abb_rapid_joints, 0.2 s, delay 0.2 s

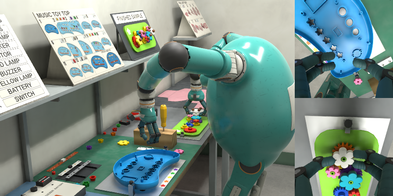R joints 74 80 -96 128 72 -61 -120, 314 -286 35, 0 0 -100, -99 -15 0, 32, tips 0 -25 129, 12 25 130, -12 24 130. L joints 84 103 -98 135 -95 62 14, 281 362 118, 0 0 -100, 81 -58 0, 33, tips 0 26 129, 12 -24 131, -12 -24 131. Torso joints 485. Base. Camera -385 1658 677, 44 -86 -25, -89 -45 -3
T_ROB_R: MoveAbsJ [74.5,79.8,-95.5,128.0,71.7,-60.6,-119.9], vmax, fine, tool0;
T_ROB_R: g_MoveTo 32.4;
T_ROB_R: Set_thumb [0.0,-25.2,129.0];
T_ROB_R: Set_index [11.5,24.7,130.4];
T_ROB_R: Set_middle [-11.5,23.8,130.1];
T_ROB_L: MoveAbsJ [84.1,102.7,-98.2,135.5,-95.0,62.5,14.4], vmax, fine, tool0;
T_ROB_L: g_MoveTo 32.9;
T_ROB_L: Set_thumb [0.0,25.8,129.1];
T_ROB_L: Set_index [11.5,-24.3,130.8];
T_ROB_L: Set_middle [-11.5,-24.0,130.9];
Set_torso [485.1];
Set_base [0.0,0.0,0.0];

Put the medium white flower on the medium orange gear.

T_ROB_R: MoveAbsJ [74.8,80.1,-95.4,128.4,72.0,-60.9,-120.0], vmax, fine, tool0;
T_ROB_R: g_MoveTo 39.8;
T_ROB_R: Set_thumb [0.0,-29.5,129.4];
T_ROB_R: Set_index [11.5,28.9,130.8];
T_ROB_R: Set_middle [-11.5,28.0,130.5];
T_ROB_L: MoveAbsJ [82.1,104.8,-97.4,122.6,-88.0,61.5,3.0], vmax, fine, tool0;
T_ROB_L: g_MoveTo 35.1;
T_ROB_L: Set_thumb [0.0,26.3,129.5];
T_ROB_L: Set_index [11.5,-24.8,130.8];
T_ROB_L: Set_middle [-11.5,-26.0,130.9];
